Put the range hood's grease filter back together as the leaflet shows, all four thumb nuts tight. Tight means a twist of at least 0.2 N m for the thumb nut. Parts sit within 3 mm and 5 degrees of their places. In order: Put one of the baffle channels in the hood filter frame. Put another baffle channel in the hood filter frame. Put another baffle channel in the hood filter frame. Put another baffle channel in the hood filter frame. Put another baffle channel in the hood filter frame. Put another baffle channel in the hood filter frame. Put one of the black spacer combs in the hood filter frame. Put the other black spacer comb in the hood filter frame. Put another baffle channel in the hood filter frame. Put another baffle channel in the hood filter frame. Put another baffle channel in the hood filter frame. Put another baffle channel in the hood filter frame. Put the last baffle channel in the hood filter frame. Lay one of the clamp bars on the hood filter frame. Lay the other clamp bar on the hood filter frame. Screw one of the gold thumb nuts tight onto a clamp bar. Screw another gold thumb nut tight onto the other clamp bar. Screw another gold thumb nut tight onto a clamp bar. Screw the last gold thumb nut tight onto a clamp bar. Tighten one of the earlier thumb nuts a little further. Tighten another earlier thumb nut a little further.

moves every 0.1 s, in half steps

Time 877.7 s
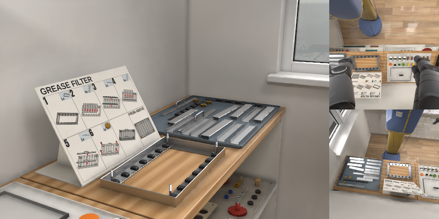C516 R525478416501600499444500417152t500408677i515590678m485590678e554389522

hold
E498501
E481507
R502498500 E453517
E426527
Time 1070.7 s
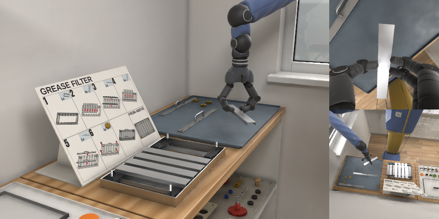C516 R564601592500600500597500522026t500475659i515523661m485523660e652471640

R434496426500462500500e400494489
R434498426500464500500e402500485
R432496426498464501500e407502482
R433496425498464501500e406498477
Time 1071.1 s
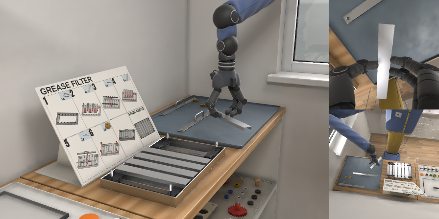C516 R549602576500600500587500549026t500475659i515523661m485523660e628470637

R432496423498464501500
R429496422500464500500
R430498420500464500500
R428496421499466503500e408500459
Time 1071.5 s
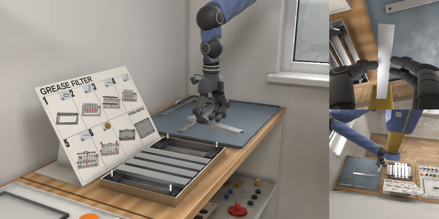C516 R533602559501600500571500571026t500475659i515523661m485523660e605469629

R428496421499468503500e405496451
R428496421500470500500
R427498419500472500500
R429502422500476500500
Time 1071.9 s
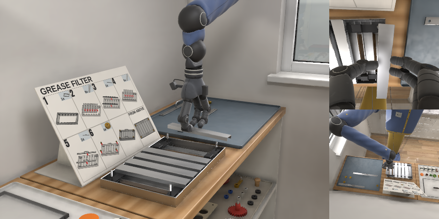C516 R517602542501600500553500585026t500475659i515523661m485523660e583469617

R434504426498482501500
R443510435
R456516450
R475522471501500502500i500492496e471518476
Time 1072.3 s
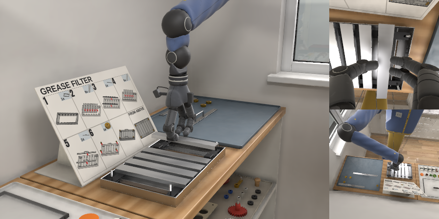C516 R505605530501600500548500588026t500475659i515523661m485523660e568473606

R492522488e485514489
R501512494
hold
R502502496
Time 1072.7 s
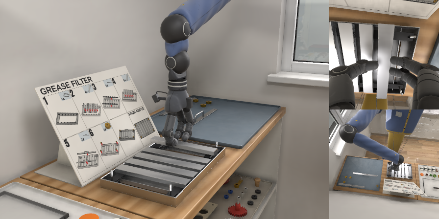C516 R505608529500600500548500588026t500475659i515523660m485523660e566474604

hold
hold
R499500498
R500502500
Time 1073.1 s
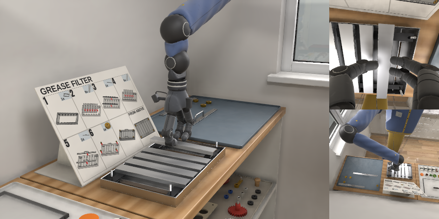C516 R505608529500600500548500588026t500475659i515523660m485523660e566474604

R502504499
R501506497
R501508497
R501506497
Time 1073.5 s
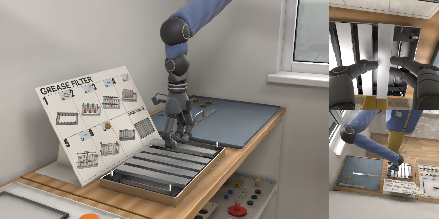C516 R505610530500600500548500588026t500475659i515523660m485523660e566476604

R501506497
R501506497
R501506497
R502506499
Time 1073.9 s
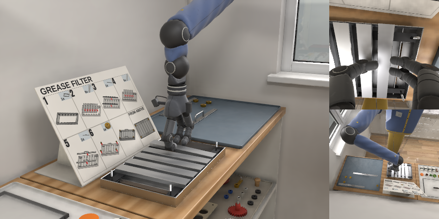C516 R505612530500600500548500588026t500474659i515523660m485523660e566477604

R502508499
R501498497m500496499
hold
hold
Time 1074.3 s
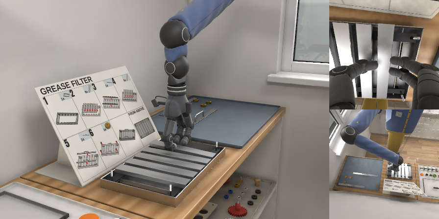C516 R504612530500600500548500588026t500474659i515523660m485523660e566477604

hold
hold
hold
R505496497
hold
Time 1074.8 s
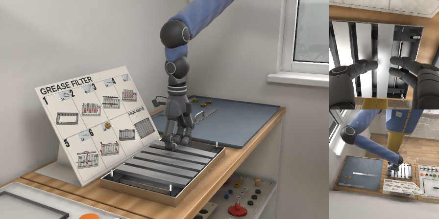C516 R505612529500600500548500588026t500474659i515523660m485523660e566477604

R502496496
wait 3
R501498497
R501502497
R501506497
